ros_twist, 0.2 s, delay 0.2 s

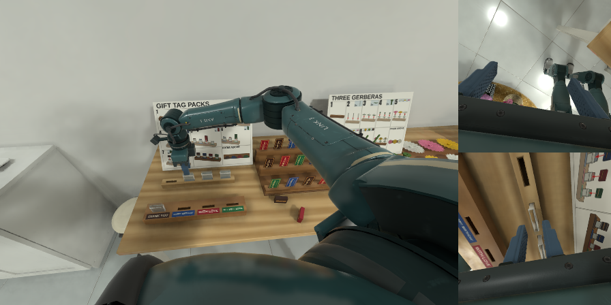R 530 -82 93, 0 0 -100, 92 -38 0, 25. L 352 378 213, 0 0 -100, 0 -100 0, 110. Base. Head -28 42. Camera 103 -39 537, 65 -35 -67, -47 -88 0

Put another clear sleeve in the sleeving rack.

right_twist: {linear: {x: 0.003, y: 0.001, z: -0.068}, angular: {x: 0.00, y: 0.00, z: 0.00}}
right_gripper: {position: 0.025}
left_twist: {linear: {x: 0.000, y: 0.000, z: 0.000}, angular: {x: 0.00, y: 0.00, z: 0.00}}
left_gripper: {position: 0.110}
cmd_vel: {linear: {x: 0.000, y: 0.000}, angular: {z: 0.00}}
head: {pan: 0.00, tilt: 0.00}
